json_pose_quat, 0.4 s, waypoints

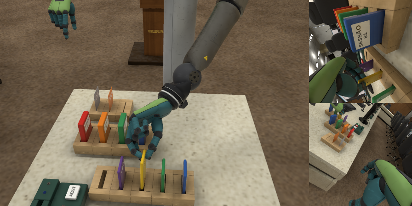R 347 -367 190, 1 4 -100, 99 13 2, 51, tips 15 2 124, 15 92 125, 6 44 74, -10 40 66, -21 39 59. L 805 30 98, 86 15 -48, -11 99 11, 3, tips 14 -39 123, 23 -57 124, 6 -55 124, -10 -43 56, -22 -42 51. Camera 1225 152 581, -78 -18 -60, -21 98 -1
{"right": {"position": [0.347, -0.367, 0.190], "rotation": [0.011, -0.661, -0.750, -0.020], "gripper": 0.051, "thumb": [0.015, 0.002, 0.124], "index": [0.015, 0.092, 0.125], "middle": [0.006, 0.044, 0.074], "ring": [-0.010, 0.040, 0.066], "little": [-0.021, 0.039, 0.059]}, "left": {"position": [0.805, 0.030, 0.098], "rotation": [0.503, -0.019, 0.861, 0.074], "gripper": 0.003, "thumb": [0.014, -0.039, 0.123], "index": [0.023, -0.057, 0.124], "middle": [0.006, -0.055, 0.124], "ring": [-0.010, -0.043, 0.056], "little": [-0.022, -0.042, 0.051]}}

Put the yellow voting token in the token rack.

{"right": {"position": [0.348, -0.367, 0.190], "gripper": 0.052, "thumb": [0.014, 0.001, 0.124], "little": [-0.021, 0.039, 0.058]}, "left": {"position": [0.806, 0.029, 0.095], "rotation": [0.503, -0.019, 0.861, 0.075], "gripper": 0.000, "thumb": [0.014, -0.049, 0.119], "index": [0.022, -0.052, 0.122], "middle": [0.006, -0.047, 0.120], "ring": [-0.011, -0.043, 0.056], "little": [-0.021, -0.040, 0.052]}}
